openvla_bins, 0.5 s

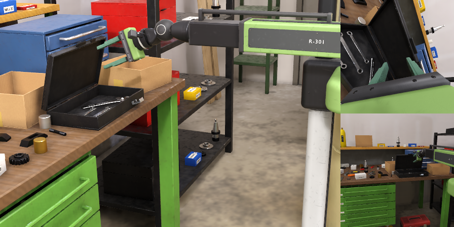R -234 -203 1893, -85 30 43, -33 -94 0, 61. Camera 606, -3 -95 -32

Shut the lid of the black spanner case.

77 110 123 161 120 136 141
